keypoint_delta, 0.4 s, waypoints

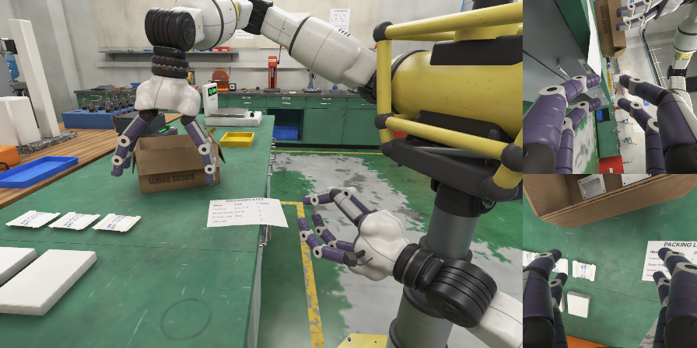R -250 258 693, -13 99 -2, 98 14 11, 202, tips 29 -117 235, 29 116 235, -29 116 235, -29 -116 235. L 142 353 640, -62 -4 78, 15 -99 6, 37, tips 29 31 235, 29 -31 235, -29 -31 234, -29 31 235. Camera 376, 0 36 93, 100 -1 0

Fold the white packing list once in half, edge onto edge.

R499537500500499499500499499i500500500m500500500r500500500 L506507510463502470475512475t500501500i500499500m500500500r500500500
